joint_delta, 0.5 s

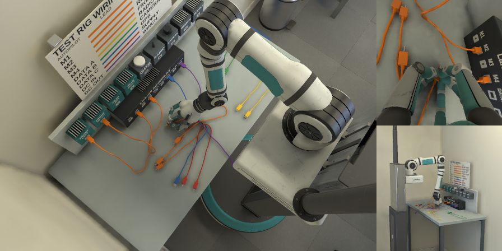R joints 2 74 118 -50 -56 95, 469 144 874, 42 62 -66, 67 -70 -23, 8, tips 0 -11 141, 9 -3 139, 6 8 140, -4 15 143, -13 -11 143. Torso joints 918. Base. Camera 192 420 2126, 16 -24 -96, -79 -61 2

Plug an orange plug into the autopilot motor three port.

R498466529507504506492t500506497i492504495m494492494r505484491l514512490 B500500500
